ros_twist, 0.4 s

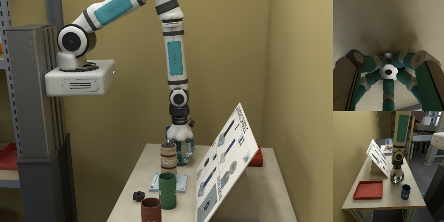R 431 -38 18, 0 0 -100, 6 -100 0, 25, tips 0 -19 146, 20 -6 146, 12 17 145, -12 17 146, -20 -6 146. Camera 393 -1379 619, -1 96 -29, 100 0 -2

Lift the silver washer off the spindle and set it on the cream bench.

twist: {linear: {x: 0.000, y: 0.002, z: 0.073}, angular: {x: 0.01, y: 0.00, z: 0.00}}
gripper: {position: 0.051}
thumb: {thumb_x: 0.000, thumb_y: -0.039, thumb_z: 0.003}
index: {index_x: 0.035, index_y: -0.012, index_z: 0.003}
middle: {middle_x: 0.020, middle_y: 0.029, middle_z: 0.003}
ring: {ring_x: -0.021, ring_y: 0.026, ring_z: 0.003}
little: {little_x: -0.033, little_y: -0.011, little_z: 0.003}
